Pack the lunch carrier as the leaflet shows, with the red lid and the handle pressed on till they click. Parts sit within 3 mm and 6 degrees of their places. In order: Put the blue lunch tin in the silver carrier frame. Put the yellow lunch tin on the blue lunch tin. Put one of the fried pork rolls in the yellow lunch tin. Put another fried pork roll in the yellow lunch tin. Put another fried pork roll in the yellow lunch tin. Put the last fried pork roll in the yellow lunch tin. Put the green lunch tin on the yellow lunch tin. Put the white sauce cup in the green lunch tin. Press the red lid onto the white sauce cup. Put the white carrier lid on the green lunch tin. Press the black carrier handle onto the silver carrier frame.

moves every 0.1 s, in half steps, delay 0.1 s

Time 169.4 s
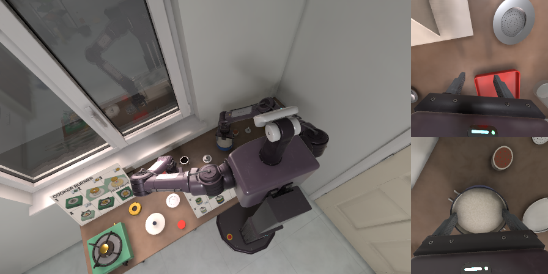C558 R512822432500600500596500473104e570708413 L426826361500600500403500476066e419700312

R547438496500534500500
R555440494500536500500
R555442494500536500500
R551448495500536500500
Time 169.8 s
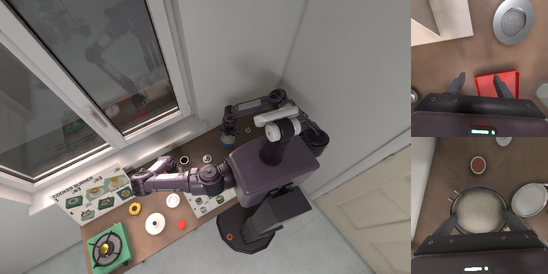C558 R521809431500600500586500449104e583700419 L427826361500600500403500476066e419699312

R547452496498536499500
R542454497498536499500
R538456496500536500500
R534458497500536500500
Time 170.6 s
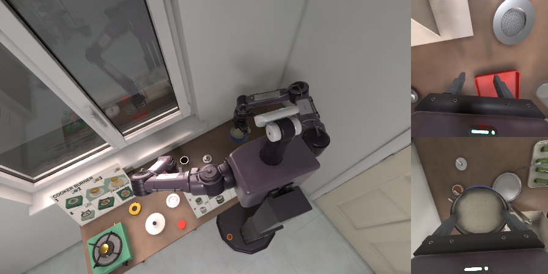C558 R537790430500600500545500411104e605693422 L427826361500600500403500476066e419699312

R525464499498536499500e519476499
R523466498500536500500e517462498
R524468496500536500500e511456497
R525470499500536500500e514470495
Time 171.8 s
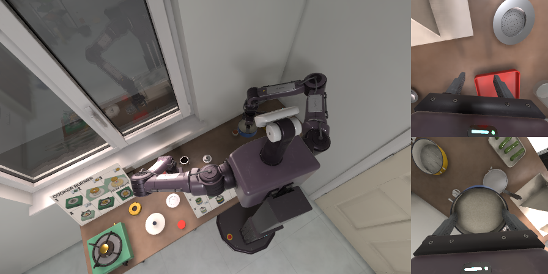C558 R550775430500600500478500402104e618679419 L427826361500600500403500476066e419700312

hold
R504496495
R510498480
R515498461
R523498440
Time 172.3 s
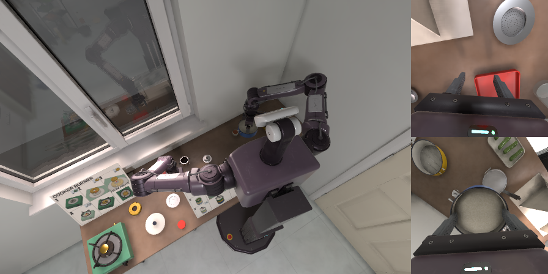C558 R550775429500600500478500402104e618679419 L426826361500600500403500476066e419700312

R527498424
R528500421
R526502426e518502495
R519512445e509504498
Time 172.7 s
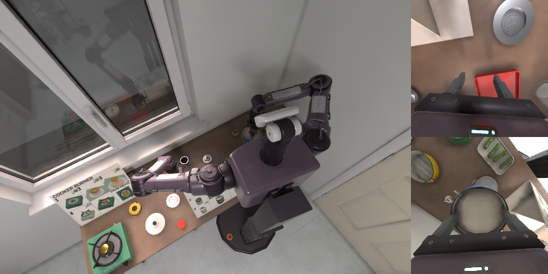C558 R555776414500600500478500402104e624680417 L427826361500600500403500476066e419700312

R513524466e499512502
R507534483
R504540493
R503546497 L502498499
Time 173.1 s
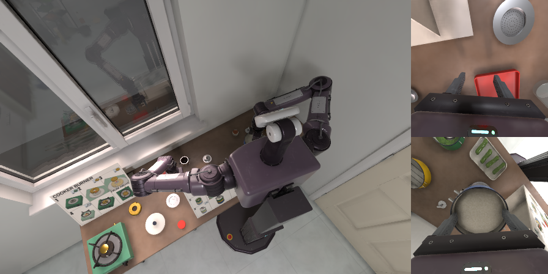C558 R558781405500600500478500402104e624683417 L426826361500600500403500476066e419700312

R502550499
R502546499
R504536499
R502522499
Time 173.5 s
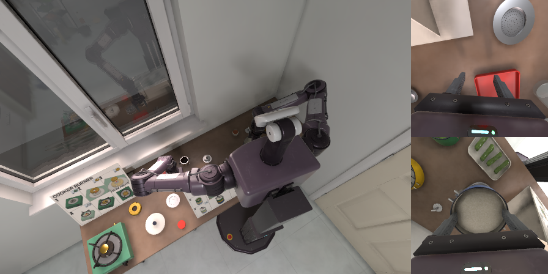C558 R558792405500600500478500402104e622689418 L427826361500600500403500476066e419700312

R502512499
R502504499
hold
hold
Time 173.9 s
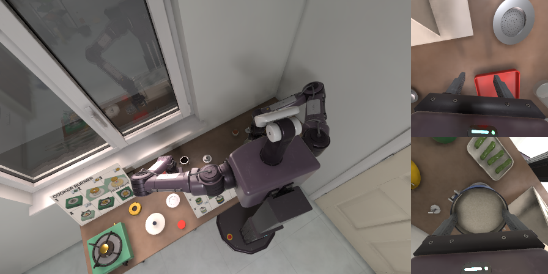C558 R558797405500600500478500402104e622692418 L426826361500600500403500476066e419700312

R503514497e491504502
R502532499e485514502
R502546499e485524502
R502554499e485528502
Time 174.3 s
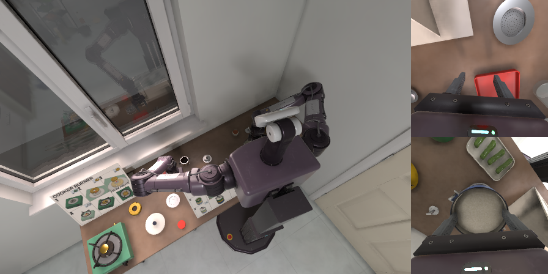C558 R558800405500600500478500402104e620693419 L426826361500600500403500476066e419700312

R503558497
R502556499
R502554499
R502552499
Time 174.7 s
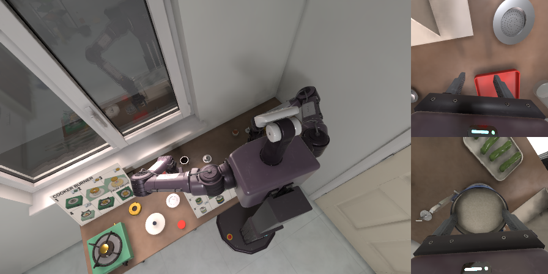C558 R558814405500600500478500402104e617701419 L426826361500600500403500476066e419700312

R502544499
R502532499
R502522499
R502516499500500500490
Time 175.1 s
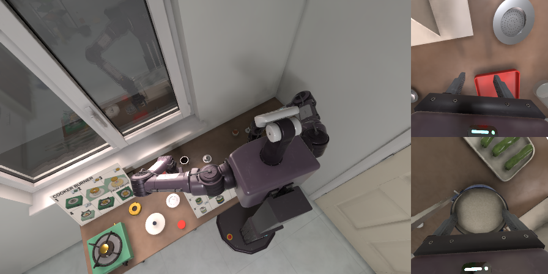C558 R558824405500600500478500402104e615707418 L426826361500600500403500476066e419700312

R503510497500500500490
R502502499500502500490
hold
R502498499500500500500
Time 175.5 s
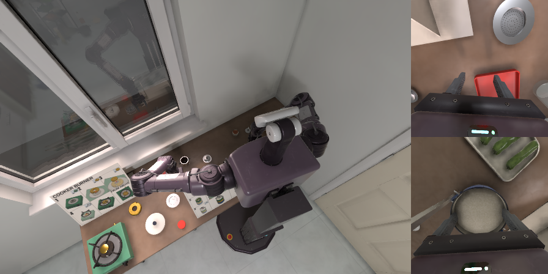C558 R558827405500600500478500402104e614709418 L426826361500600500403500476066e419700312

R502498499500498500497
Re493496502
hold
hold
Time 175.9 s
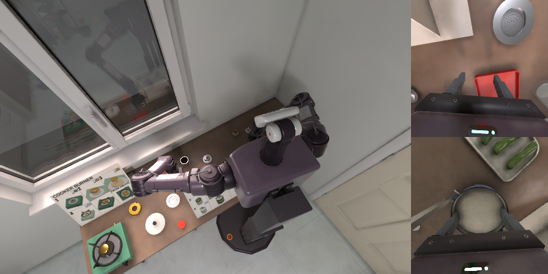C558 R558827405500600500479500402094e614708418 L426826361500600500403500476066e419700312

hold
hold
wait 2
R502482499
R502464499
